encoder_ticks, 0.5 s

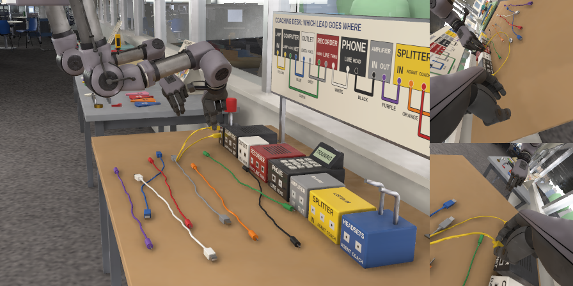R joints 7 -3 98 31 -88 -75, 465 -162 911, 15 -4 -99, 24 97 0, 10, tips 15 35 124, 22 60 125, 5 59 126, -12 43 56, -28 40 51. L joints 9 2 92 40 -85 -97, 486 181 894, 33 -1 -94, 4 100 0, 29, tips 15 -25 124, 22 -69 125, 5 -69 126, -11 -40 66, -27 -37 59. Torso joints 603. Base. Camera -269 -1634 1291, 43 86 -26, 89 -45 0
2125,2016,3168,2399,1050,1190,10,15,35,124,22,60,125,5,59,126,-12,43,56,-28,40,51,2149,2076,3098,2507,1084,945,29,15,-25,124,22,-69,125,5,-69,126,-11,-40,66,-27,-37,59,603,0,0,2048

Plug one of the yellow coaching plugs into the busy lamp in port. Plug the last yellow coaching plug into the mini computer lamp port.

2125,2020,3169,2402,1050,1191,0,19,67,109,21,42,118,5,42,117,-12,43,56,-27,40,51,2150,2072,3096,2504,1085,944,29,15,-25,124,22,-69,125,5,-69,126,-12,-40,65,-27,-37,59,603,3,57,2126
